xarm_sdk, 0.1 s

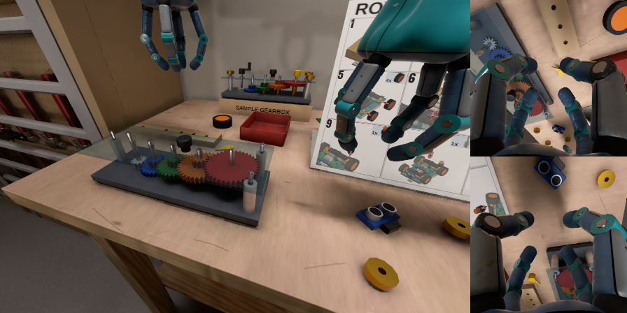R 378 -24 113, 0 0 -100, -67 74 0, 44, tips 0 -29 123, 28 0 123, 0 28 123, -29 0 123. L 426 284 173, 0 0 -100, 86 50 0, 36, tips 0 25 123, 24 0 123, 0 -25 123, -25 0 123. Base. Head 26 33. Camera 157 39 197, 75 37 -55, 44 -90 0
right.set_servo_cartesian([378.0, -24.1, 112.6, 179.9, 0.1, -138.2])
right.set_gripper_position(296)
right.move_thumb(0.0, -28.9, 123.3)
right.move_index(28.4, 0.0, 123.2)
right.move_middle(0.0, 28.5, 123.4)
right.move_ring(-28.7, 0.0, 123.5)
left.set_servo_cartesian([426.4, 283.9, 173.4, -179.9, -0.2, 120.3])
left.set_gripper_position(244)
left.move_thumb(0.0, 24.8, 123.5)
left.move_index(24.4, 0.0, 123.2)
left.move_middle(0.0, -24.8, 123.2)
left.move_ring(-24.7, 0.0, 123.0)
base.move(0.0, 0.0, 0.0)
head.move(26.0, 33.1)

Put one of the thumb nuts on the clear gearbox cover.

right.set_servo_cartesian([381.2, -56.3, 104.8, 179.7, -0.4, -135.2])
right.set_gripper_position(300)
right.move_index(28.3, 0.0, 123.2)
right.move_middle(0.0, 29.1, 123.3)
right.move_ring(-28.8, 0.0, 123.5)
left.move_thumb(0.0, 24.9, 123.5)
left.move_index(24.5, 0.0, 122.9)
left.move_middle(0.0, -24.9, 123.1)
left.move_ring(-24.2, 0.0, 123.0)
